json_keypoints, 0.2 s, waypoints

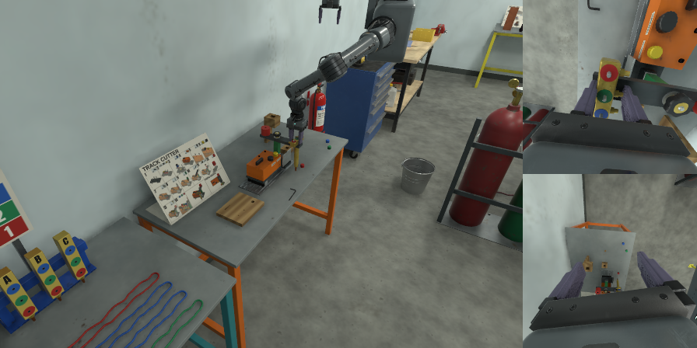R 340 -218 696, 0 0 -100, -100 0 0, 94. L 375 379 208, -1 2 -100, 96 -26 -2, 44. Base. Camera 49 1927 1079, 26 -78 -57, -95 -31 -1
{"right": {"points": [340.2, -218.4, 815.9, 397.4, -218.6, 696.0, 283.4, -218.4, 695.7]}, "left": {"points": [376.5, 376.3, 328.4, 406.1, 370.6, 207.9, 344.5, 387.5, 208.9]}, "base": [0.0, 0.0, 0.000]}

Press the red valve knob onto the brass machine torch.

{"right": {"points": [340.2, -218.3, 815.8, 397.5, -218.4, 696.0, 283.5, -218.2, 695.7]}, "left": {"points": [376.5, 376.3, 328.5, 413.4, 368.7, 207.9, 337.3, 389.5, 209.1]}, "base": [0.1, 0.0, 0.000]}
